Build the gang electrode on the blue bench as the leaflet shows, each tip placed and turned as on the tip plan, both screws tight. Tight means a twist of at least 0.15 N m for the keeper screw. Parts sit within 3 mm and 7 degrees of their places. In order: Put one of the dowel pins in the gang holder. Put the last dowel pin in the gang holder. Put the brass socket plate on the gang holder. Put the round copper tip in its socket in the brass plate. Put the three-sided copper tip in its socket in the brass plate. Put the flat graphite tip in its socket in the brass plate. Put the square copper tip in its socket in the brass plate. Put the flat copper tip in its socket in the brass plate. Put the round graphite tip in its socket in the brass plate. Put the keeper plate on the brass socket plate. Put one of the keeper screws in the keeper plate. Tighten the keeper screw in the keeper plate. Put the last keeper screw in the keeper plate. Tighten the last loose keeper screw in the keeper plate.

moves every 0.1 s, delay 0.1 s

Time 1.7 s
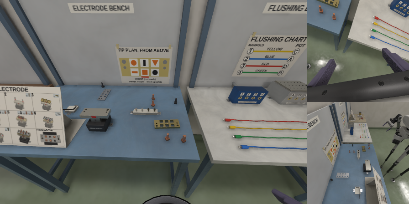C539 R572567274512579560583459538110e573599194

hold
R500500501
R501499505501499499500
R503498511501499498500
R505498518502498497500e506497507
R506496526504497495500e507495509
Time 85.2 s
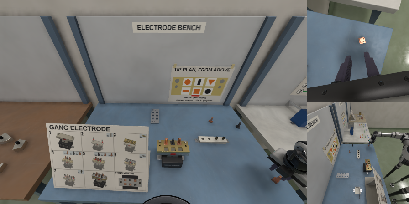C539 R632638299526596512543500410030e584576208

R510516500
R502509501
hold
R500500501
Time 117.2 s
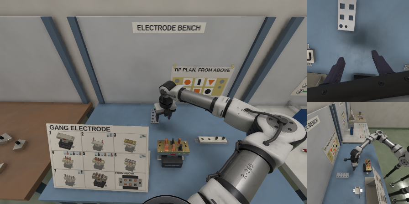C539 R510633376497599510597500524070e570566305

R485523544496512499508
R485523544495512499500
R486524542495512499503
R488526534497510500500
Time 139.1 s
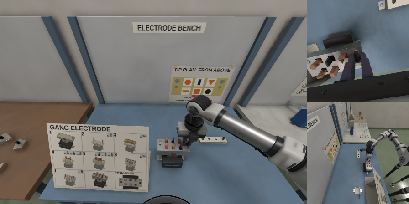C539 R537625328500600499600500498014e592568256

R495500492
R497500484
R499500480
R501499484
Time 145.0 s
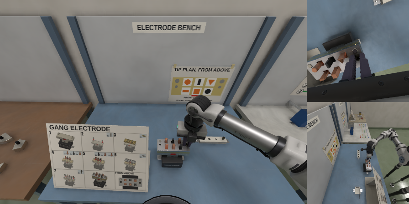C539 R536624326500600499599500485010e591566254

R500500500500519500500
hold
hold
hold
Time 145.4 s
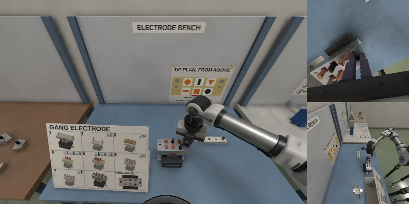C539 R536624326500600499593500464011e591564254

R500500500500501500515
R500500500500501500506
hold
hold
hold
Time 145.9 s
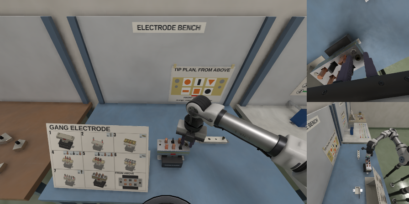C539 R536624326500600499593500463026e591564254

hold
hold
hold
R500491500
R501481500
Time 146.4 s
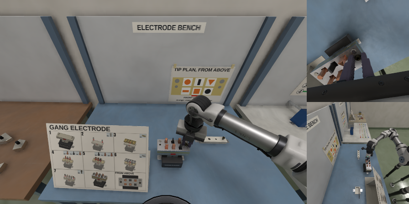C539 R536624326500600499593500463017e591564254

R507475503500497500504
R515477506500493500503
R526491510500488500500
R535507514500484500505
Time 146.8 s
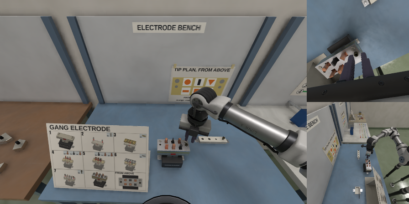C539 R540615327500600500595500470017e591562252

R539515515500482500500
R539516515500482500503
R538516515500482499500
R538516515500482499504
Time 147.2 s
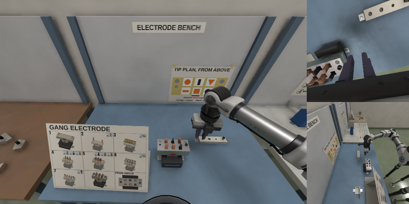C539 R556620334500600499600500495023e592569251

R538516515500482500500
R538516515500482500500
R538515516501482499500e501515506
R538515515501482499504
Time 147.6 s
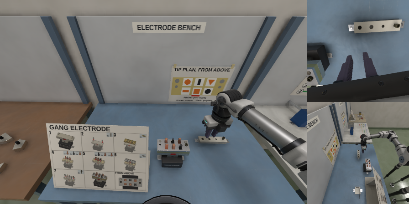C539 R572627340500600499598500522024e592574253

R538516515500482500500
R538516515500482500500
R538516515500482500500
R537515515501482499500
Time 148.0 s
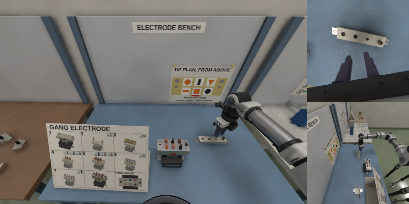C539 R589634347500600499589501546028e592579257

R531519513501485499500
R524522510500489499505
R514520506500493500500
R505515502
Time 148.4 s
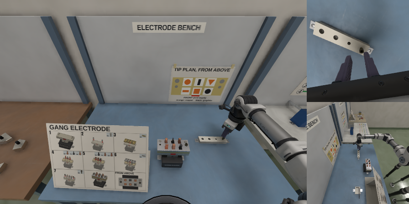C539 R601642352500600499578501563028e592583262

R500508500
R500502500501500499497
R500500500
hold
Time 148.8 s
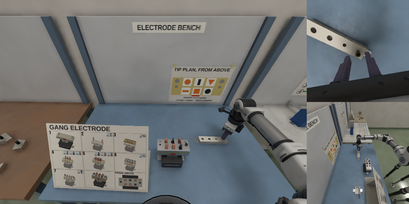C539 R601645352500600500577500564033e592584262

R500500500500501500507
R500500500500500500515
hold
hold
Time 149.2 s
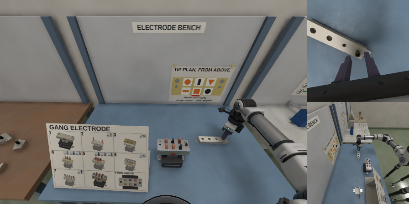C539 R601645352500600500577500564030e592584262

hold
R500500500499501500488
hold
R500500501500500500500
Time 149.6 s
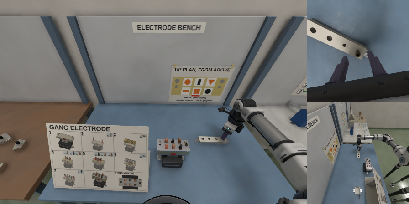C539 R601645352500600499577500563046e592583262

hold
R500500500
R500500500500499500500
R500501500500493500500
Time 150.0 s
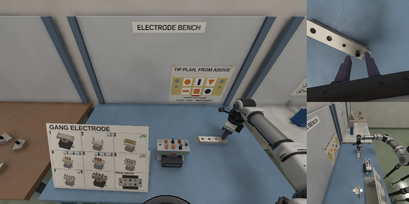C539 R601645352500600499577500564031e592584262

R500502500500487500500
R500502500500484500500
R500502500500483500500
R500502500500483500500
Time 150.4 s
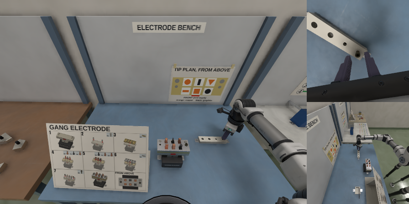C539 R601646352500600500564500577031e592584262

R500503500500483500500
R500504500500485501500
R499505500500487501500
R499507500500492500500
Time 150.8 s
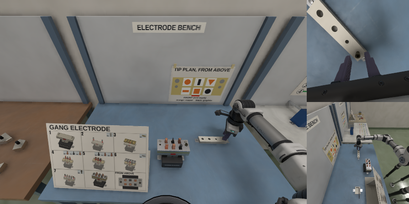C539 R601647352500600500544500590031e592584262

R500508500
R500505500
hold
hold
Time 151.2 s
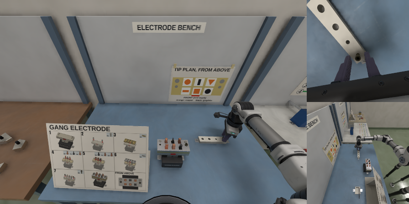C539 R601649352500600500540500592031e592585262

R500500500500500500469
hold
hold
hold
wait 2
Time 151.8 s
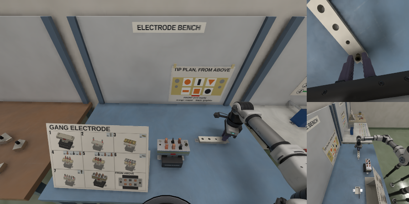C539 R601649352500600500540500592013e592585262

hold
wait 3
R500490500
R499480500
R495468499500499500500
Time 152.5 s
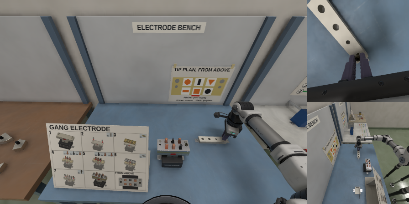C539 R601648352500600500540500592011e592585262

R489463497500498500500
R476465494500496500500e501487492
R464472490499494500500e501491489
R456479488499492501500e501491489
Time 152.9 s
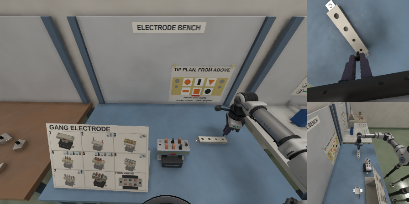C539 R594633350501600500536500593011e592578259

R452483487500491501500
R450483487500491501500
R449484487499491501500
R450484487499491500500
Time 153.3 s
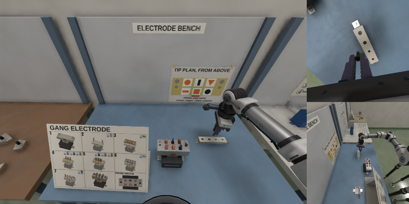C539 R574626344500600500524500597011e592574256

R450485487500491500500
R450484487500491501500
R449484487500491501500
R449484487499491501500
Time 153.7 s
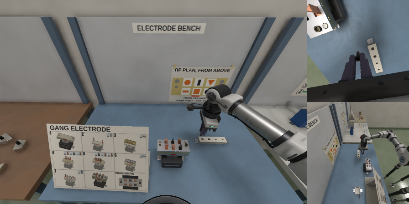C539 R555620339501600500512500599011e592571257

R450484488499491501500
R450484488500491501500
R450484487500491501500
R450484487500491501500
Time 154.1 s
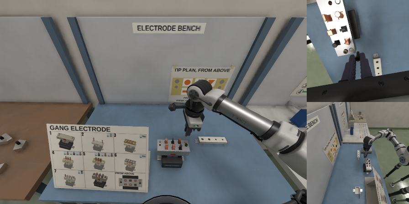C539 R534613334500600500499500600011e590566264

R450485487500491501500
R452491488500492500500
R458500489499493500500
R471512493499495501500
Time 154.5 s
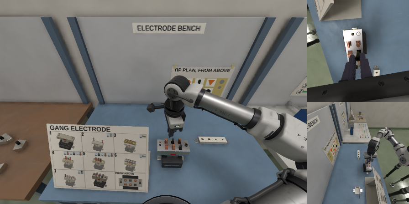C539 R514607328501600500487500599011e586560275

R485522496500497501500
R495523498
R498517499
R500508500
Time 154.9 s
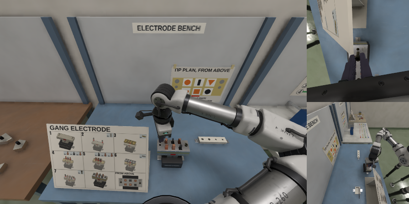C539 R505616326500600500482500598011e584562281

hold
hold
R500500500
hold
R500503500
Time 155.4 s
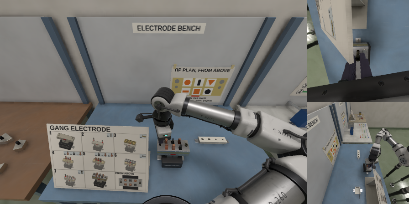C539 R505617326500600500482500598011e584562281

R500505500
R500505500
R500505500
R500505500
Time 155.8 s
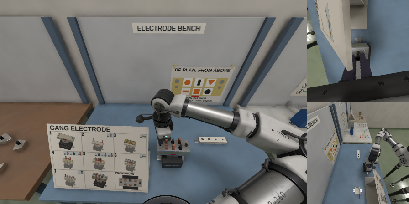C539 R506619326500600500482500598011e584563281

R500505500
R500505500
R501505500
R501505500
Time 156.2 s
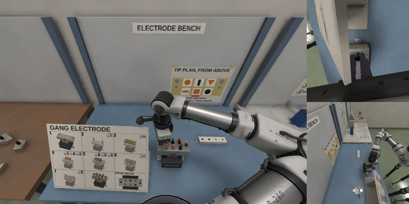C539 R506621326500600500482500598011e584564281

R500505500
R500505500
R500505500
R500505500
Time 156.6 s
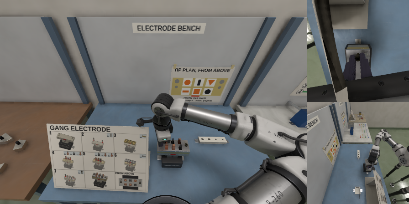C539 R506623326500600500482500598011e585565282

R500505500
hold
hold
hold
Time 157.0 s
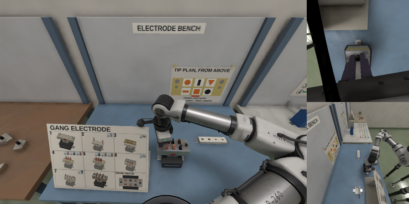C539 R506624326499600500482500598012e585566281

R501502500500504499500
R501501500500508499500
R501501500499511499500
R500500500499511499500
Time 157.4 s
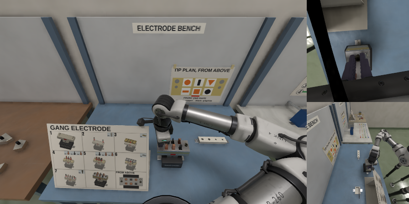C539 R506624326499600500489499599011e585566281

R500500500499511499500
R500501500500511499500
R501501500500511499500
R501501500499510499515
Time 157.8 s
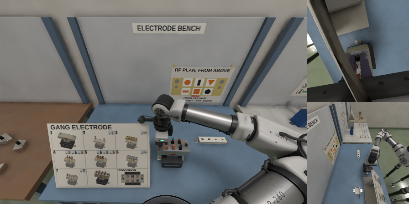C539 R505624326499600500505500600011e585564281

R500501500499507499500
R500501500
R502503498
R504504496500500499489
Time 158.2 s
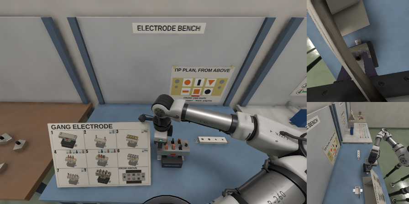C539 R506624326499600500513500599026e584563281

R506504498
R508504501
R507503502
hold
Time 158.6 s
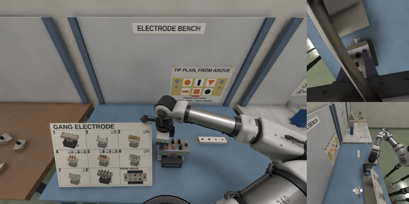C539 R508624326499600501513499599021e586564278

hold
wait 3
R498503503
R494503505
R487503505
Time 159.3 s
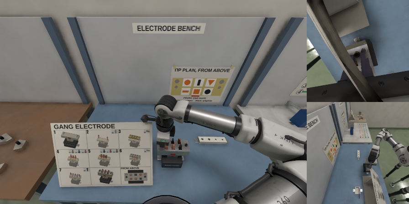C539 R507624327499600500512500599014e585564280

R483503504
R487503501
R495503497
R507502494
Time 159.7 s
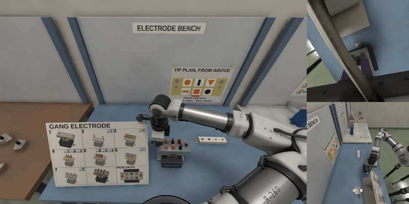C539 R502624326498600501513500599013e583563283

R516502494
R520502496
R517503498
R506503502
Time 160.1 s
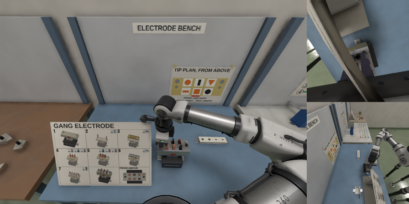C539 R507624326498600501513499599014e585564279

R495503505498500498500
R485503505
R481502504
R486502501
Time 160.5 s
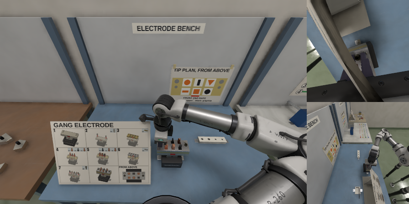C539 R503624327498600500513501599014e584564283

R496503497
R508503494
R516502494
R520502496
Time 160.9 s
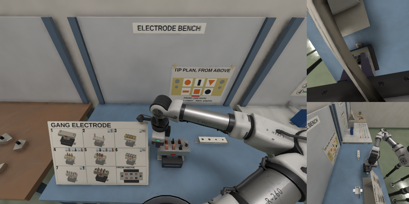C539 R504624326498600501513500599014e584563282

R517502498
R506503502
R494503506
R485503506
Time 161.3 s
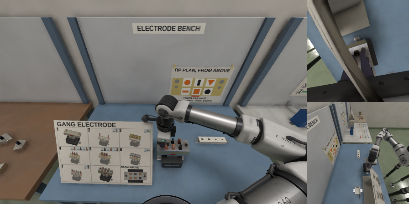C539 R507624327498600500513500599014e585564279

R482503504
R487503500
R495502497
R507502494
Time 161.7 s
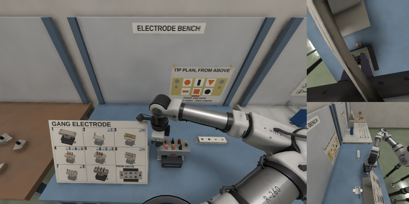C539 R502624327498600500513500599013e583563284

R516503494
R519503496
R516503499
R506502502
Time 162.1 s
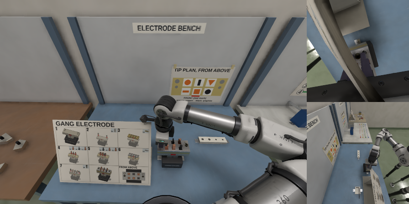C539 R507624326498600501513499599014e585564279

R495502505
R486503505
R481503504
R486503501
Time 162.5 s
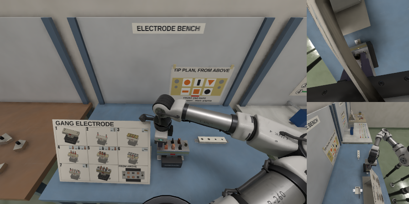C539 R505624327498600500513501599014e584564281

R495502497
R507502494
R516502494
R518503497
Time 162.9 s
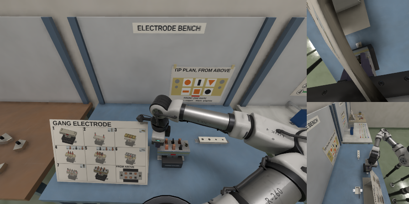C539 R504624326498600500513500599014e584563282

R514503499
hold
hold
hold
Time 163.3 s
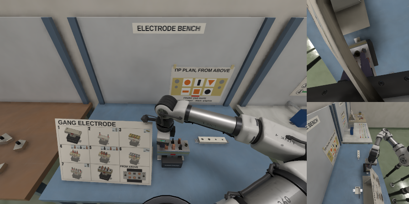C539 R508624326499600500513500599013e586564278

R499503503
R495503505
R488503505
R483502504
R486502501
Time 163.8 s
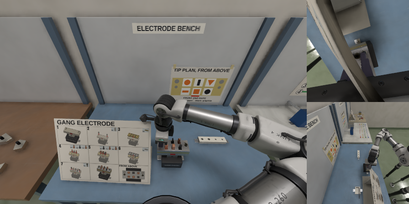C539 R505624327498600499513501599014e583563283

R494503497
R507503493e502502494
R516502494
R518502497
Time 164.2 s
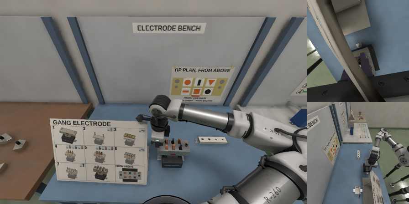C539 R504624326498600501513500599014e585563280

R514502498
R508502499
hold
hold
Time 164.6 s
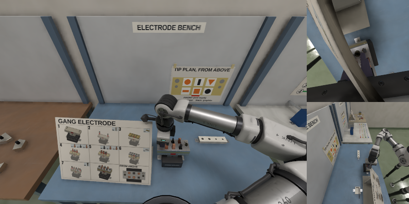C539 R508623326499600500513500599013e586563278

R498503503
R494503506
R488503505
R484503503
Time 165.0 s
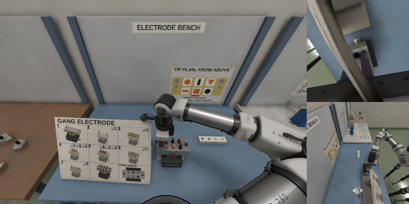C539 R506623327498600500513500599014e585563280

R486503500
R494503497
R507502494
R516502494
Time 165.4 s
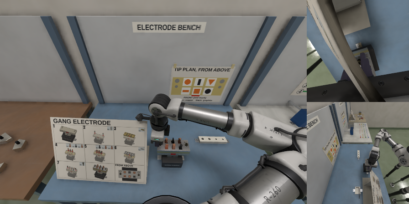C539 R503623326498600500513500599013e583563283

R519503496
R516503499
R506503502
R494503505
